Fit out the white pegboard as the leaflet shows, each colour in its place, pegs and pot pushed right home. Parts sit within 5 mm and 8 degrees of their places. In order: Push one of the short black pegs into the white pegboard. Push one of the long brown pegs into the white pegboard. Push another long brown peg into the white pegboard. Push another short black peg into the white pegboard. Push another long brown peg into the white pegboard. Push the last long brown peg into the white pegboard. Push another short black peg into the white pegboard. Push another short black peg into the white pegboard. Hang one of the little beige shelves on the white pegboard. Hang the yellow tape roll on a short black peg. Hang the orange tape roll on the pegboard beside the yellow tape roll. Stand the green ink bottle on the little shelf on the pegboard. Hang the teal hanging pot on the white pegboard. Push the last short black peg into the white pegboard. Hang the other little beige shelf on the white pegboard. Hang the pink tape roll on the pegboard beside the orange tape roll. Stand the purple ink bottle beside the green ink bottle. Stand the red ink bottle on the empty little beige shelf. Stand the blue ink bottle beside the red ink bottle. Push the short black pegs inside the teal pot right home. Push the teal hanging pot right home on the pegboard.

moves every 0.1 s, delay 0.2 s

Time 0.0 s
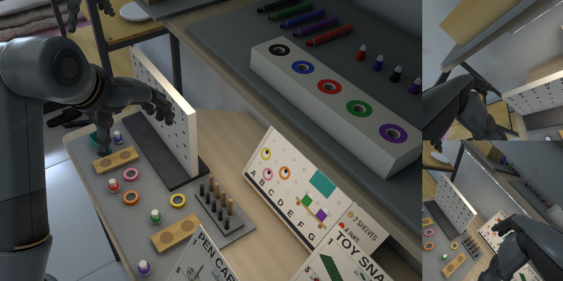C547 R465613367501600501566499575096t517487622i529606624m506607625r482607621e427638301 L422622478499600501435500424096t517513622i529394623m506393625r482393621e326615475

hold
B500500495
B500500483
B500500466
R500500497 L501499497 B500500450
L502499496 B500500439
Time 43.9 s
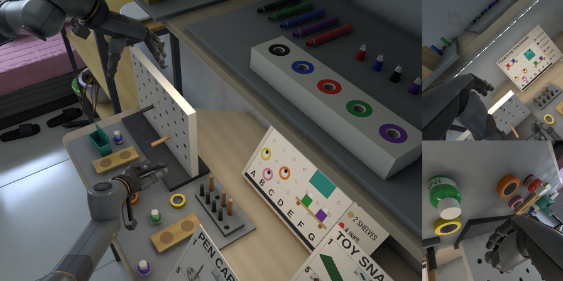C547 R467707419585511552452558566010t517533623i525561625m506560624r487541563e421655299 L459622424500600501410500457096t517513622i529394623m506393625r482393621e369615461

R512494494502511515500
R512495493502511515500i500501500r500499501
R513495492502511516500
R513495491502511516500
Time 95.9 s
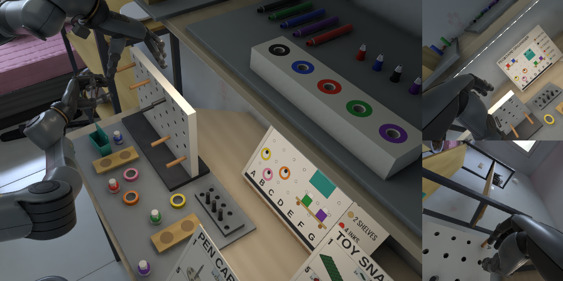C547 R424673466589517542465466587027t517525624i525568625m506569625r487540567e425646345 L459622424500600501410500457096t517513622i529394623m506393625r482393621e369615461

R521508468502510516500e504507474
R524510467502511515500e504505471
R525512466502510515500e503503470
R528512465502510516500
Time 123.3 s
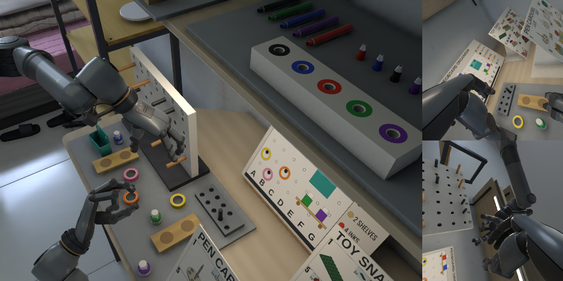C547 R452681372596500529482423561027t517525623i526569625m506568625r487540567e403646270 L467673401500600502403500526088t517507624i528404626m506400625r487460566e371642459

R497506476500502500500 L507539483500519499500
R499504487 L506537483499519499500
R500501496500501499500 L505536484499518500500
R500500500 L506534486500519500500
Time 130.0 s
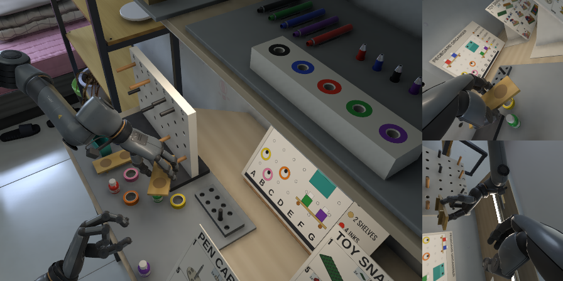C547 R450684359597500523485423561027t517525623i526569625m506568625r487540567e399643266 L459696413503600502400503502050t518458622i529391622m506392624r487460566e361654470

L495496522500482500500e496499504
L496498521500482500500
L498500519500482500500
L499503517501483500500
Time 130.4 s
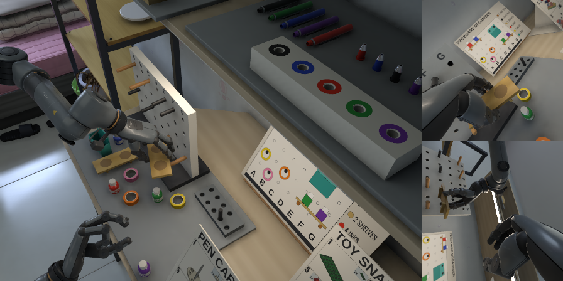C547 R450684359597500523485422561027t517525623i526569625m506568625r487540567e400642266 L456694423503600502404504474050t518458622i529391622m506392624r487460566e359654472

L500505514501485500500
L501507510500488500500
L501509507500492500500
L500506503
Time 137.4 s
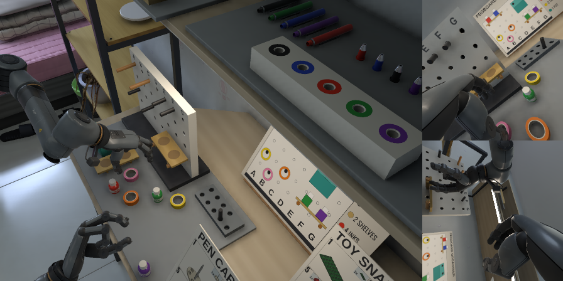C547 R450684359597500523485422561027t517525623i526569625m506568625r487540567e399643266 L444703424503600505415505448069t517493623i528408624m506407624r487460566e355660472

Lt499495500i499506500m500505500
Li499506500m500505500
Lt500496500i499506500m500505500
Li499506500m500505500
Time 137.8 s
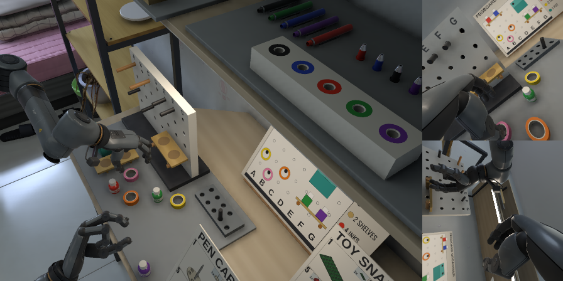C547 R450684359597500523485422561027t517525623i526569625m506568625r487540567e399643266 L444703424503600505415505448056t516488623i527416624m506414624r487460566e355660472

Lt500497500i500505500m500505500
Lt500497500i500505500m500505500
Lt500497500i500505500m500505500
Lt500497500i500505500m500505500
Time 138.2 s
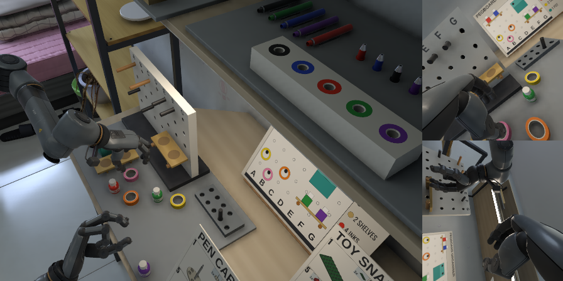C547 R450684359597500523485422561027t517525623i526569625m506568625r487540567e399643266 L444703424503600505415505448047t517484623i526422624m506420624r487460566e355660472

Lt500497500i500504500m500505500
Lt500496500i500504500m500505500
Li500504500m500504500
Lt500496500i500504500m500504500
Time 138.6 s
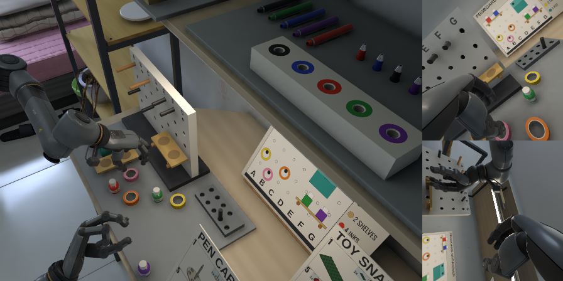C547 R450684359597500523485422561027t517525623i526569625m506568625r487540567e399643266 L444703424503600505415505448038t517481623i526428624m506426624r487460566e355660472

Lt500496500i500504500m500504500
Lt500496500i500504500m500504500
Lt500496500i500504500m500504500
Lt500496500i500504500m500504500
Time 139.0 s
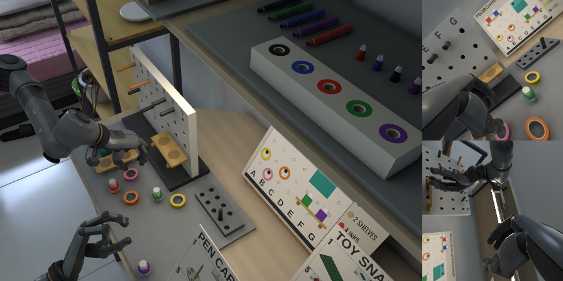C547 R450684359597500523485422561027t517525623i526569625m506568625r487540567e399643266 L444703424503600505415505448029t517477623i525432624m506430624r487460566e355660472

Lt500496500i500504500m500504500
Lt500496500i500504500m500504500
Lt500496500i500504500m500504500
Lt500496500i500504500m500504500
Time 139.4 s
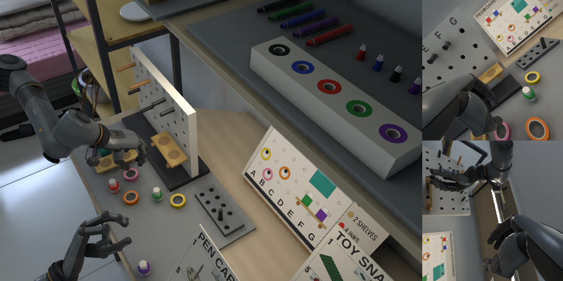C547 R450684359597500523485422561027t517525623i526569625m506568625r487540567e399643266 L444703424503600505415505448019t517472624i525437624m506435624r487460566e355660472

Lt500496500i500505500m500504500
Lt500496500i500505500m500504500
Lt500496500i500505500m500505500
Lt500495500i500505500m500505500
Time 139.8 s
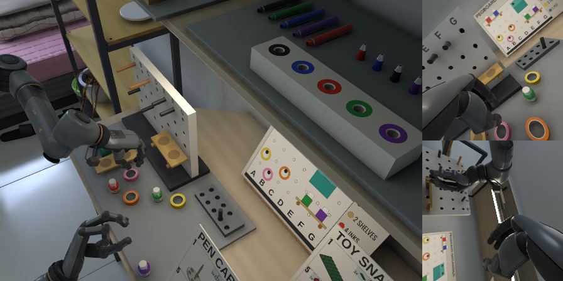C547 R450684359597500523485422561027t517525623i526569625m506568625r487540567e399643266 L444703424503600505415505448011t517468624i525442625m506440624r487460566e355660472

Lt500495500i500505500m500505500
Lt500495500m500505500
L500499500t500495500m500504500
L501493501502501498500t500499500m500501500
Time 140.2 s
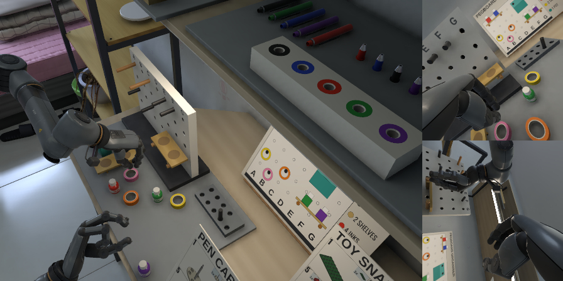C547 R450684359597500523485422561027t517525623i526569625m506568625r487540567e399643266 L444703424503600505415505448000t517463624i524447625m506445624r487460566e355660472

L503486502504503496500t500495498i500503499m500502499
L502482503507505494500t501490497i500506498m500504498r500500497
L502480503510507492500t501486495i499508497m500506497
L501478503511508490500r500500497
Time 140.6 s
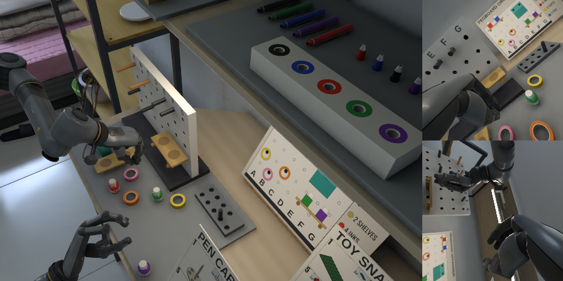C547 R450684359597500523485422561027t517525623i526569625m506568625r487540567e399643266 L445698425509599511413513452000t517459623i524448625m506449624r487460566e355658474

L502477503512508489500r500500497
L502478503512508489500t502489496r500500497
L502477503512508489500r500500497e496487508
L503477504512508489500r500500497e495486509
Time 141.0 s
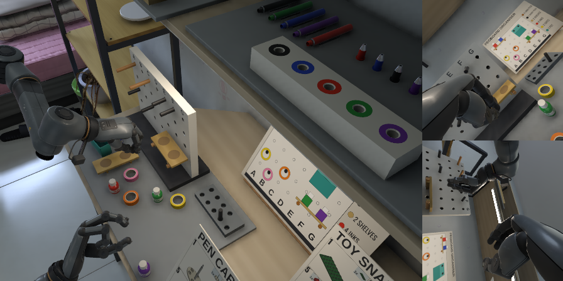C547 R450684359597500523485422561027t517525623i526569625m506568625r487540567e399643266 L447688427527593526412535468000t516458623i524448625m506450623r487460561e353654477

L504478505512509489500e493488509
L504480506512509489500r500499498e492490509
L505482507513508488500r500499498
L508483507512508488500
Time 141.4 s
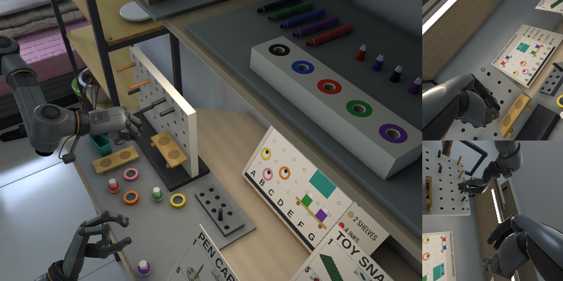C547 R450684359597500523485422561027t517525623i526569625m506568625r487540567e399643266 L449678429546581537416553487000t516458623i524448625m506450623r487460558e351649481

L511484508512508489500r500499499
L512487509511508490500r500498499
L512491509510507491500
L512495509507505494500
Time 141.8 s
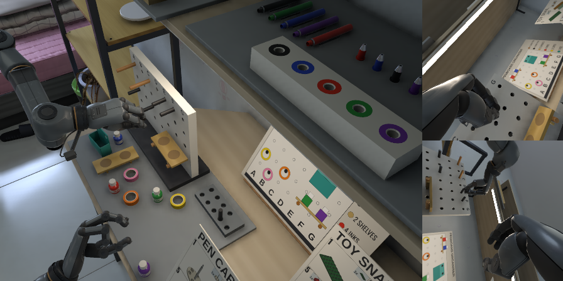C547 R450684359597500523485422561027t517525623i526569625m506568625r487540567e399643266 L454670433563564544426567508000t516458623i524448625m506450623r487458557e348646483

L512498509503503497500e500494501
L510499507501501498500e501496500
L507500505
L505500503
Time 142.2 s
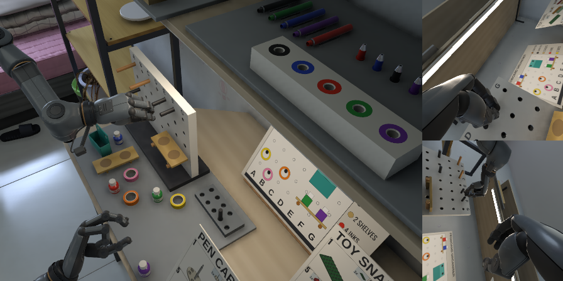C547 R450684359597500523485422561027t517525623i526569625m506568625r487540567e399643266 L460669436569557545431571516000t516458623i524448625m506450623r486457556e347645484

L504499502
L504499502
L503500502
hold
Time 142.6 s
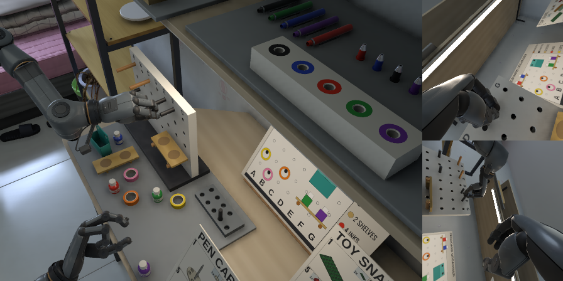C547 R450684359597500523485422561027t517525623i526569625m506568625r487540567e399643266 L462669437569557545432571516000t516458623i524448625m506450623r486457556e348645483

L499500500
hold
hold
R500500499
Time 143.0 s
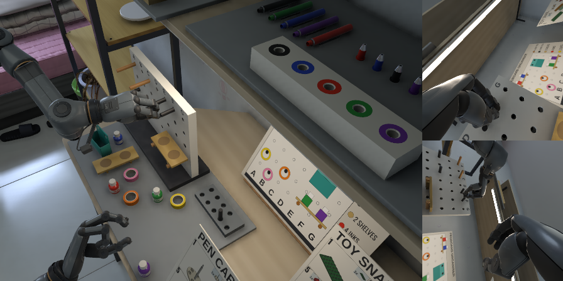C547 R450684359597500523485422561027t517525623i526569625m506568625r487540567e399643266 L462669437569557545432571516000t516458623i524449625m506450623r486457556e348645483

R503500494500502500500 L499500499t503482492i499510495m500507496r500500501
R506500489500505500500 L498500498t504475488i499514493m500510494
R509500484500510500500 L493500494m500510494
R510500480500514500500 L489500491
R511500477500516500500 L490502490497497502500r500500499
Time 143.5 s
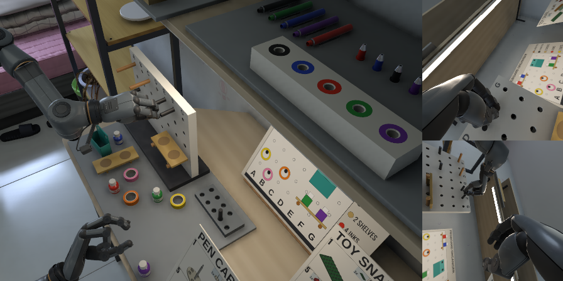C547 R452684355598500518489423562027t517525623i526569625m506568625r487540567e399642266 L461669437569557545432571516000t516456622i524449624m506451623r486457557e348645484

R513501476500517500500 L495504490494494504500
R513501477500517500500e502504502 L501507487492491505500e517505487
R512501479500515500500 L505510486490489506500
R510500483500511500500 L507513485489488506500
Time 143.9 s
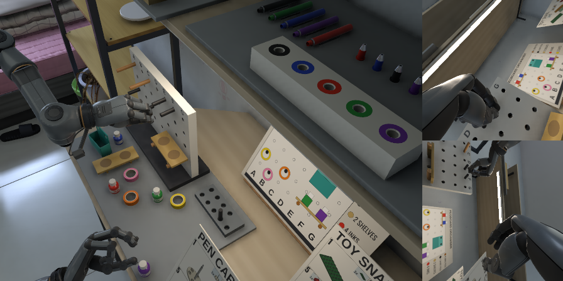C547 R458684344600500494504423563027t517525623i526569625m506568625r487540567e398643265 L458670433564562545428569507000t516456622i524449624m506451623r486457556e351648481

R507500486500506500500 L508516485488488506500
R503499492500503500500 L509518485489488507500
L510519484489488507500
L512520483488488506500
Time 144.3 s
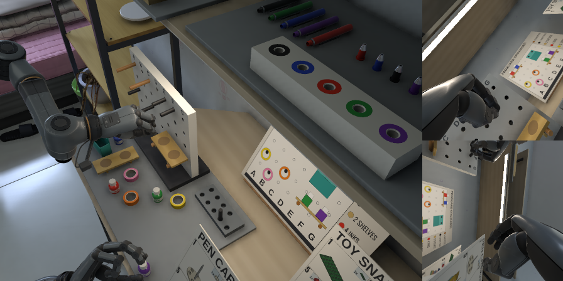C547 R462685337598500481512423562027t517525623i526569625m506568625r487540567e398643265 L460677426550575543423561483000t516456622i524449624m506451623r486457556e361654470

L513521484488488506500e519509469
L513522484489488507500
R500500500 L513523484489488506500
L512525485488488506500
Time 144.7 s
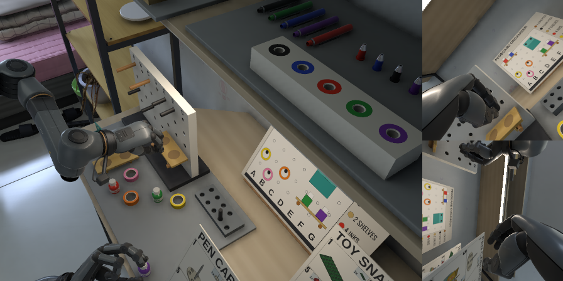C547 R462684337598500480513423562027t517525623i526569625m506568625r487540567e398643265 L465687419534587537423548459000t516456622i524449624m506451623r486457556e369658457

L511524488488488506500
L510524489489489506500
L510524490489489506500
L510523492488488506500
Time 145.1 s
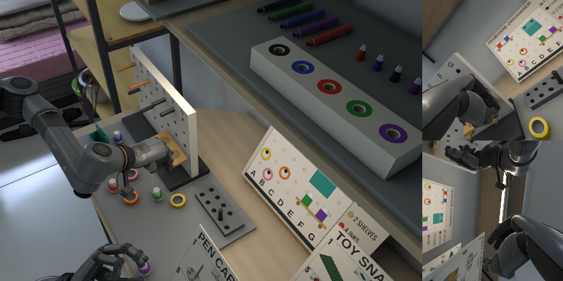C547 R462685337598500480513423562027t517525623i526569625m506568625r487540567e398643265 L470698412519595526428531438000t516456622i524449624m506451623r486457556e373662442

L509522493488488506500e507495470
L506521495490489506500e507491475
L504519497491491505500e506490480
L503518499493494503500e504493486
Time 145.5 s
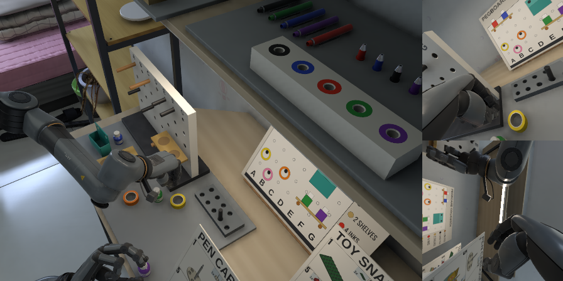C547 R462684337598500480513423562027t517525623i526569625m506568625r487540567e398643265 L473708408507599512437514423000t516456622i524449624m506451623r486457556e375662431

L502514500496496502500e503494489
L501508500e502496494
hold
hold
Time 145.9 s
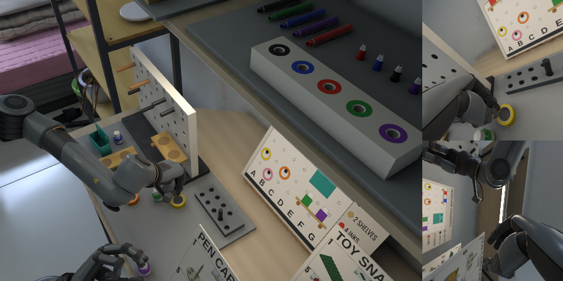C547 R462685337598500480513423562027t517525623i526569625m506568625r487540567e398643265 L474716407500600503446502416000t516456622i524449624m506451623r486457556e377658423

hold
hold
hold
Lt503482492i499511496m500509495
Lt502493498i500495502m500512488r500500501
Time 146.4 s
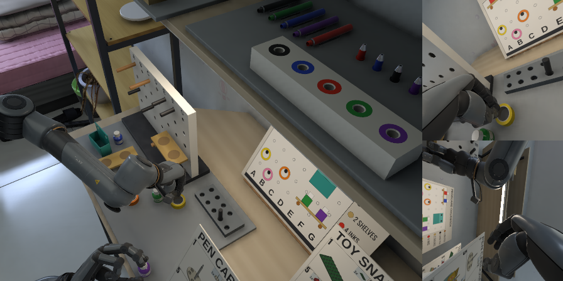C547 R462685337598500480513423562027t517525623i526569625m506568625r487540567e398643265 L474716407500600503446502416000t516456622i524448625m506451623r486457556e377658424

Lt499519504i502475504m500512474r500501503
Lt497545502i505453500m500509460r500501505
Lt497547501i504457498m500500462r500503507
Lt500538497m500495479r500502507
Lt502522496i501487497r500501505
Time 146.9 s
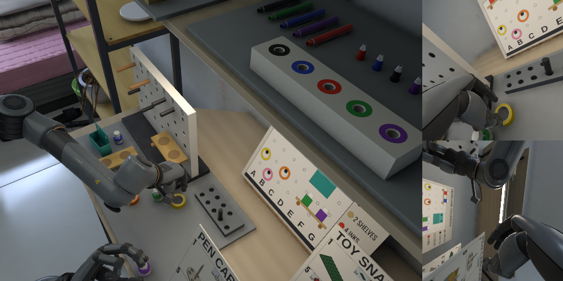C547 R462684337598500480513423562027t517525623i526569625m506568625r487540567e398643265 L474716407500600503445502416040t514491626i528408627m506461584r487459561e377658424

Lt502511497m500498497r500500503
hold
hold
hold
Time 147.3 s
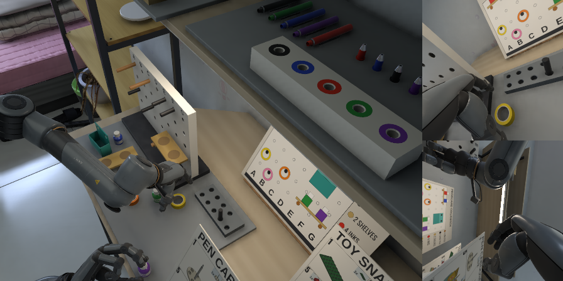C547 R462685337598500480513423562027t517525623i526569625m506568625r487540567e398643265 L474716407500600503445502416069t517512622i529395624m506457576r487460566e377658424

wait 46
L501507499t500491502i500503501
L501514499500500499500t500485502i499508501e500499495
L501516499t500483501i499511501e501497496
L501513501t500488500i499512500e501498495
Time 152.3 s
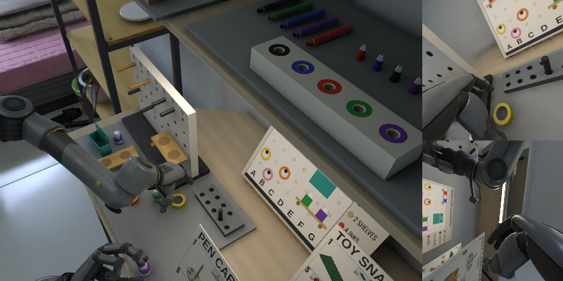C547 R462684337598500480513423562027t517525623i526569625m506568625r487540567e398643265 L474719406500600503445502416061t517505623i529398625m506456575r487460566e377658422

L500508500t500496500i499511500e500500497
Lt500496500i500501500
Lt500490500i499507500m500500499r500500499
Lt500497500i500502500m500500499r500500501
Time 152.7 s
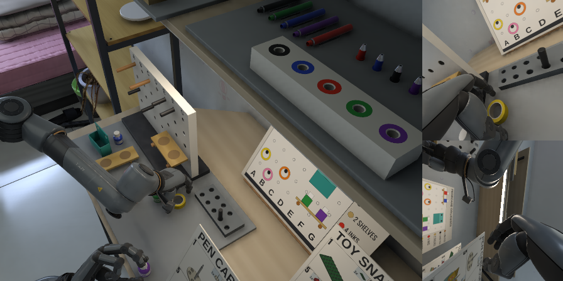C547 R462685337598500480513423562027t517525623i526569625m506568625r487540567e398643265 L475723407501600503445503416044t517494624i527412625m506456575r487460566e378657421

L500500501i500504500m500499500
Lt500499500i500502500m500499500r500500501
Lt500501500m500500501
Lt500498500i500504500
Lt500497500i500504500
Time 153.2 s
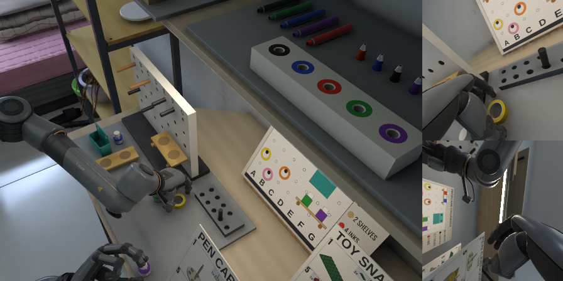C547 R462685337598500480513423562027t517525623i526569625m506568625r487540567e398643265 L475723407501600503445503416037t517489624i527416625m506456575r487460567e378657421

Lt500497500i500505500
Li500505500
Lt500498500i500505500
Lt500497500i500505500
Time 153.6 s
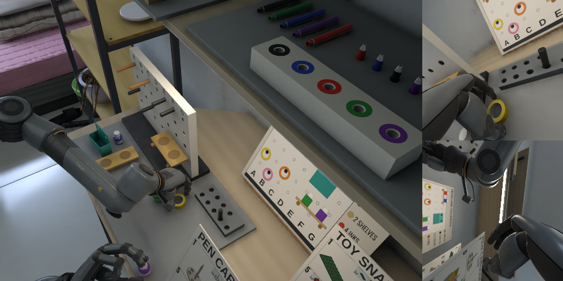C547 R462684337598500480513423562027t517525623i526569625m506568625r487540567e398643265 L475723407501600503445503416032t517487624i526421625m506456575r487460567e378657421

Lt500497500i500505500
Lt500496500i500506500
Lt500496500i500506500
Lt500499500i500502500
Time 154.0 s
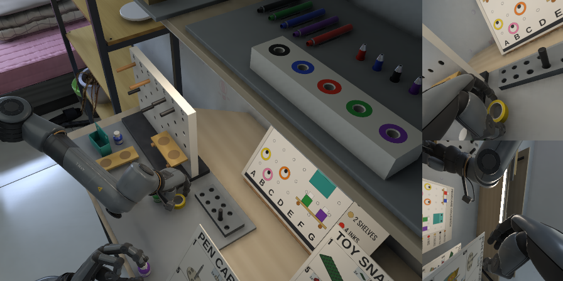C547 R462685337598500480513423562027t517525623i526569625m506568625r487540567e398643265 L475723407501600503446503416027t517484624i526426625m506456575r487460567e378657421

Lt500495499i499506498m500500498r500500499
Lt501489498i499510497m500500497r500500497
L499498500t501486498i499513497
L499490499m500500497r500500497e502492507
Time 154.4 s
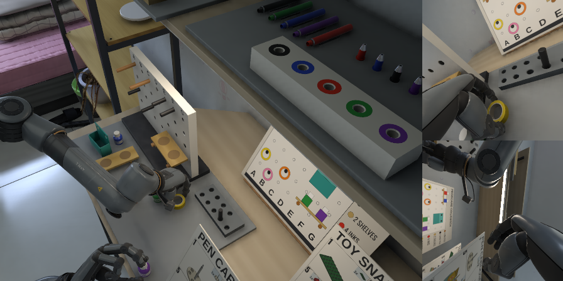C547 R462685337598500480513423562027t517525623i526569625m506568625r487540567e398643265 L475723407501600503446503416024t516483624i526429625m506456574r487460566e378657421

L499481499502501500500t502486498i499513497m500500497r500500497e504486511
L496477499506505500500m500500497r500500497e503489516
L493477500509508500500m500500497r500500497
L491479500512510501500
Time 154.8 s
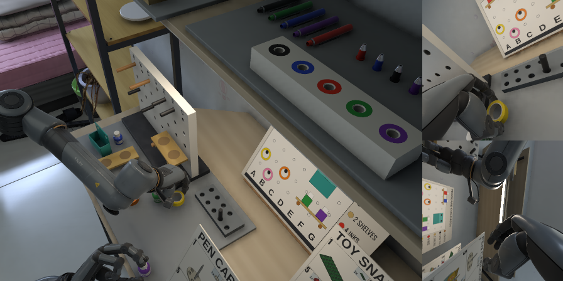C547 R462685337598500480513423562027t517525623i526569625m506568625r487540567e398643265 L474718407501600505444505417023t516483623i526429625m506456571r487460563e378654424

L489484501513511501500m500500497r500500497
L488487502514512500500
L488489504514512500500t503486498m500500497r500499497
L486490505514512501500
